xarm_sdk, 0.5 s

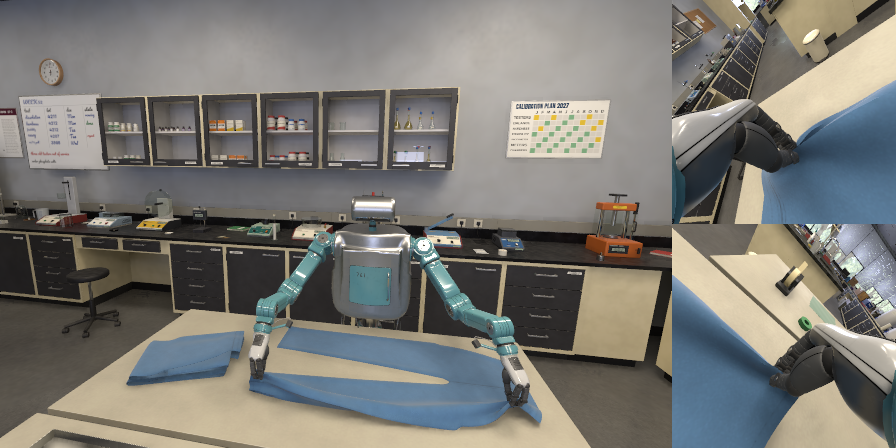R 671 -330 74, 3 1 -100, 100 -3 3, 0, tips 15 34 124, 21 49 125, 7 48 126. L 614 493 61, 3 1 -100, -93 -38 -3, 0, tips 15 -33 125, 22 -48 125, 7 -49 125. Base. Camera 1576 92 778, -97 -18 -18, -18 98 1
right.set_servo_cartesian([671.4, -329.5, 73.8, 178.3, -0.4, 88.3])
right.set_gripper_position(0)
right.move_thumb(15.3, 34.2, 124.5)
right.move_index(20.9, 48.6, 125.1)
right.move_middle(6.6, 47.9, 125.6)
left.set_servo_cartesian([614.4, 492.8, 60.6, -178.3, -0.1, -67.9])
left.set_gripper_position(4)
left.move_thumb(15.4, -32.9, 124.8)
left.move_index(22.0, -48.0, 124.9)
left.move_middle(7.4, -48.9, 125.2)
base.move(0.0, 0.0, 0.0)

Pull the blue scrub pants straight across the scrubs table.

right.set_servo_cartesian([638.2, -329.8, 116.2, 176.7, 0.0, 88.8])
right.move_thumb(18.4, 64.2, 111.4)
right.move_index(18.6, 28.0, 114.3)
right.move_middle(5.4, 38.6, 119.3)
left.set_servo_cartesian([592.1, 492.7, 95.6, -176.6, 0.0, -71.7])
left.set_gripper_position(0)
left.move_thumb(18.7, -64.1, 111.8)
left.move_index(17.9, -28.0, 115.3)
left.move_middle(5.2, -39.2, 119.9)
